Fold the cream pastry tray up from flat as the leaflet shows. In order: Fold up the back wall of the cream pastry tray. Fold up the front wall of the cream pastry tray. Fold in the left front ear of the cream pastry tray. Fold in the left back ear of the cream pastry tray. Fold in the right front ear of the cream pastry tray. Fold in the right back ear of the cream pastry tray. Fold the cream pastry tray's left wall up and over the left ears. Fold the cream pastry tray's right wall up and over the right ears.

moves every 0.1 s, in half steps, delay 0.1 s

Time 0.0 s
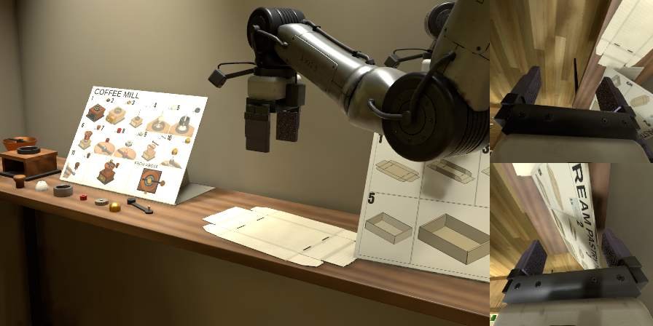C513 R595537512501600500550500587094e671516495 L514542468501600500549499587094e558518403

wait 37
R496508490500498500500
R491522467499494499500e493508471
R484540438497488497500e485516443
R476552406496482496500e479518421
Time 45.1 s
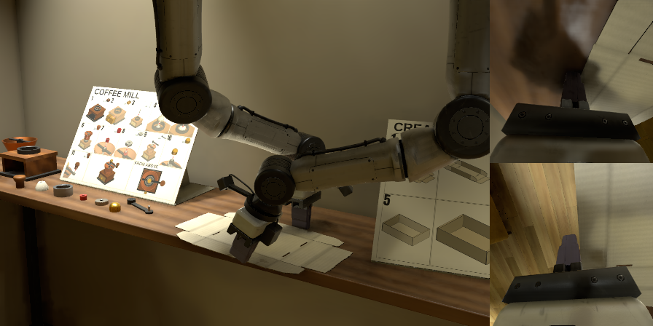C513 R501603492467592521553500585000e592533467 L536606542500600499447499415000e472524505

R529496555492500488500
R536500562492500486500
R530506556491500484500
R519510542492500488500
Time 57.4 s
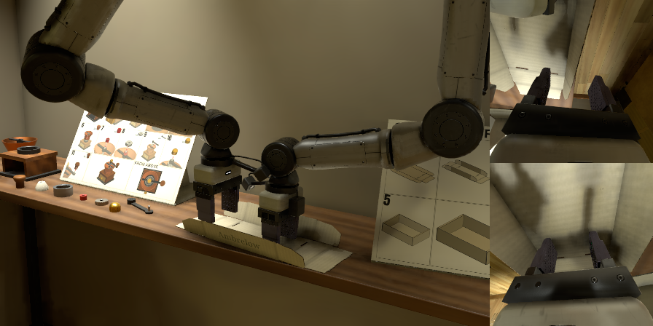C513 R521605515501600500559499581065e594535483 L486591519500600500441501419074e419511485

R500514497 L438508562
R500512500 L448512550
R500510500 L459514538
L478510520
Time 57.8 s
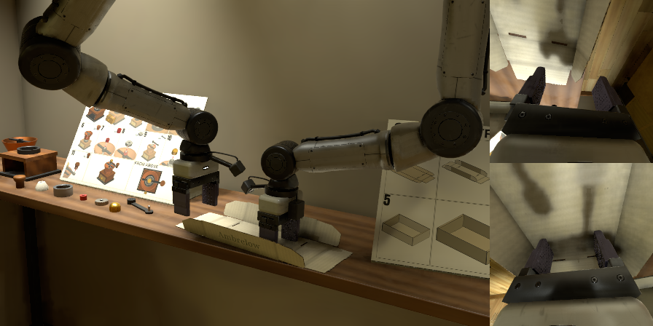C513 R521606514500600500559500581070e593535483 L474593530499600500441499420080e417507488

L491504508
hold
hold
hold
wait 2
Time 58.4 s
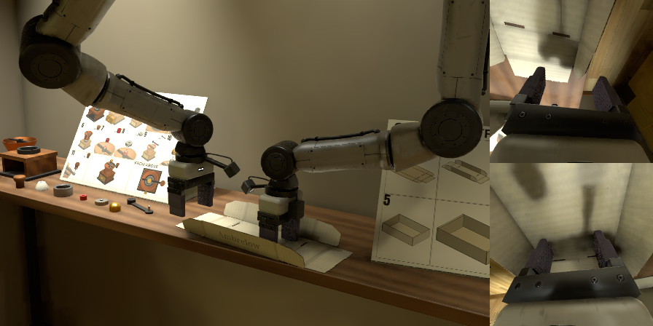C513 R521606514500600500559500581070e593535483 L473593531499600500441500419080e416507489

L500500497
hold
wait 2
L500512503
L501526504
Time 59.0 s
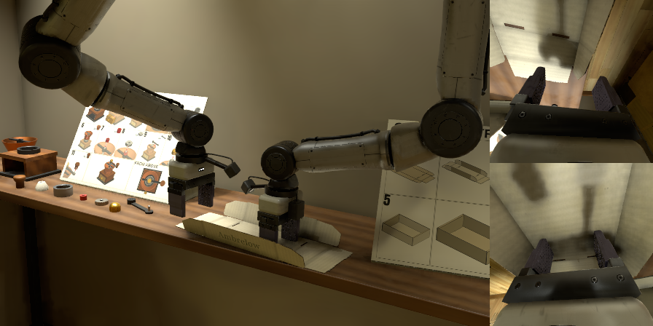C513 R521606514501600500559500581070e593535483 L474594531499600500441500419080e417508489

L503532503
L503530506
L515522519
L528514531
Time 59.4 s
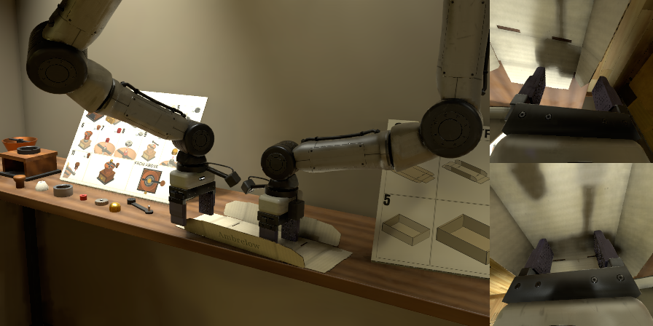C513 R521606514501600500559500581070e593535483 L474600532499600500441499419080e421511491

L538506536
L544502530
L549500518
L548498502
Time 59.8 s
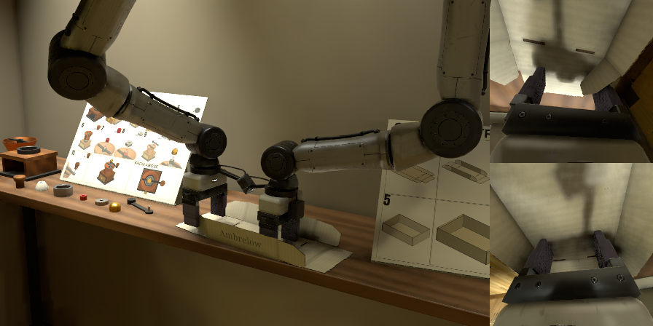C513 R521606514501600500559500581070e593535483 L483602539499600500441499420080e429514496

L543498488
L539498480
L535500479
L523502481
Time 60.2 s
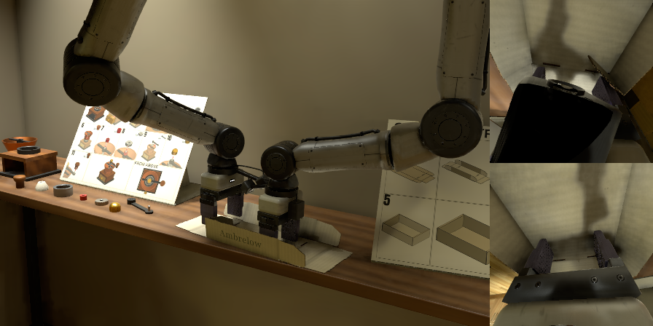C513 R521606514500600500559500581070e593535483 L492601537499600500441500420080e433516496

L506500492
L490494507
L474490519
L466484525
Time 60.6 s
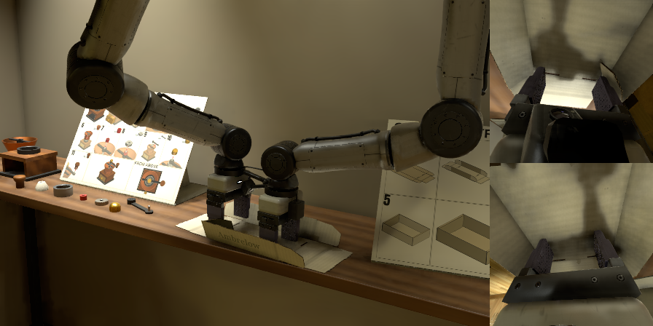C513 R521606514500600500559500581070e593535483 L493601536499600500441500420080e432516496

L465472532
L470464538
L485470543
L501482545
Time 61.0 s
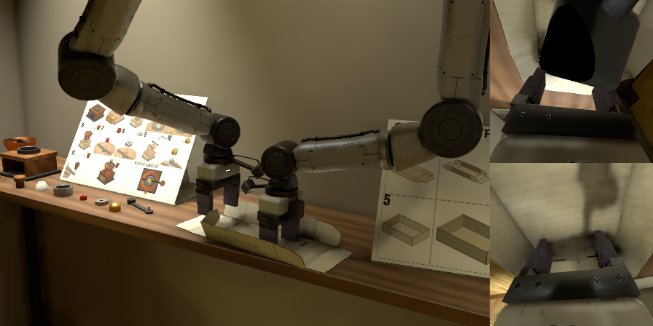C513 R521606514501600500559500581070e593535483 L486595543499600500441500419080e429512500

L516492547
L524500546
L523514536
L515526522
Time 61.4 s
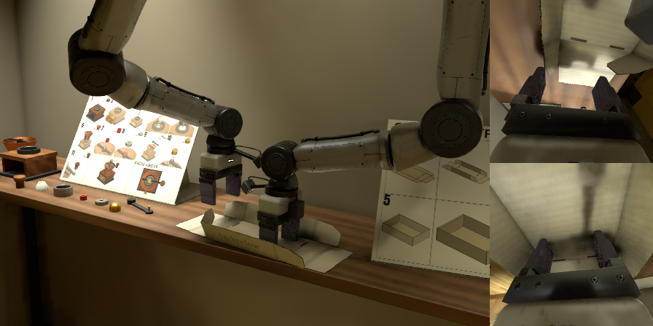C513 R521606514501600500559500581070e593535483 L490594553499600500441500419080e435512506

L501532504
L489530491
L478522476
L468512465
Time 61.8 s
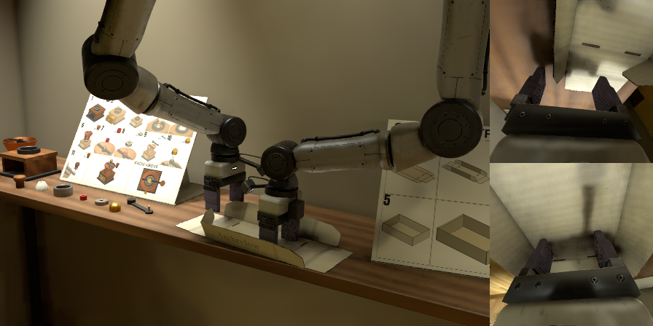C513 R521606514500600500559500581070e593535483 L490600554499600500441499419080e437514505

L466504458
L472502455500500500493
L489504458
L506504465
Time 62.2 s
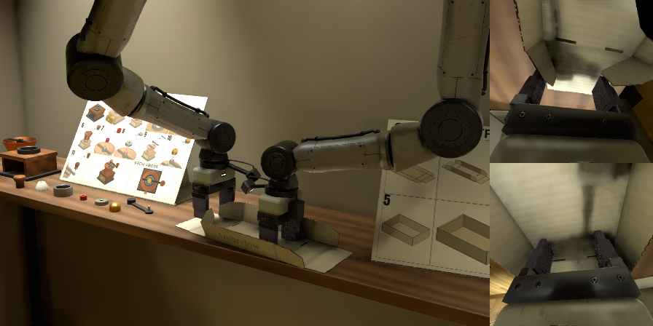C513 R521606514500600500559500581070e593535483 L484601545499600500441500419080e430514498

L522504471
L534504469500500500506
L541506468
L541506471500500500521
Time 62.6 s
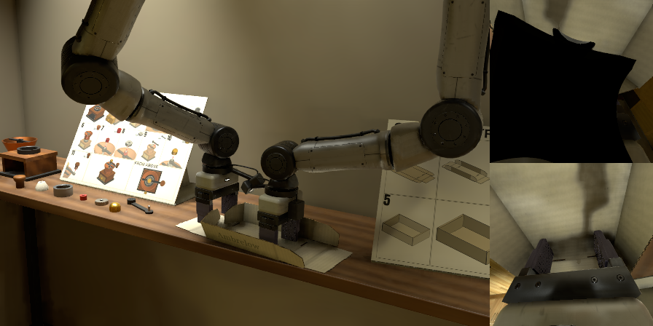C513 R521606514501600500559500581070e593535483 L489602538499600500441500419074e432516496

L536508475
L531510477
L523510481
L516508485
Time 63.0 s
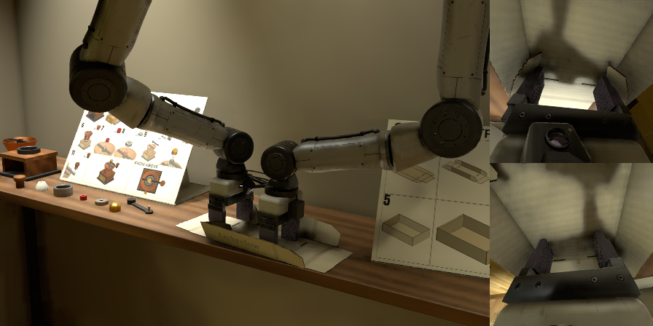C513 R521606514500600500559500581070e593535483 L497604533499600500441500419094e436519494

L509510492
L507512496
L504514499
R501504499500500500506 L501516499
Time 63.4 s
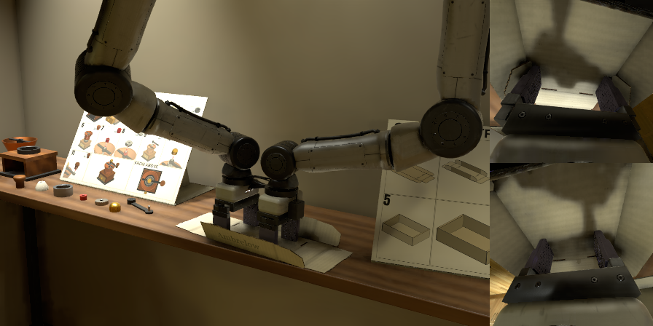C513 R521606514501600500559500581070e593535483 L499606531499600500441500419094e438520494

R503484497e510500502 L501516499
R505458493500500500510e519500497
R510444488
R517446477
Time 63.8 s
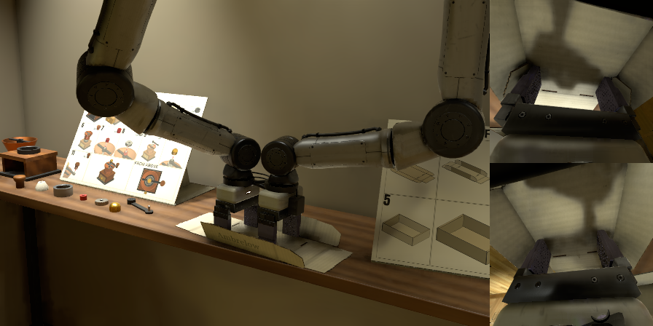C513 R522600513500600500559500581080e596535482 L499606531499600500441499419094e439520494

R523454457
R530466438
R533486424
R535502419
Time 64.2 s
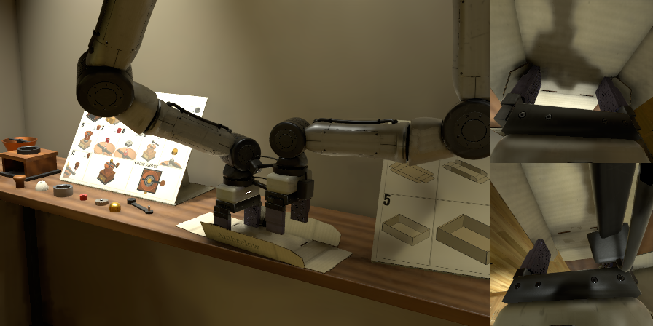C513 R526592503500600500559500581080e604533474 L499606531499600500441499419094e439520494

R530510426
R527512440
R516508467
R508504488
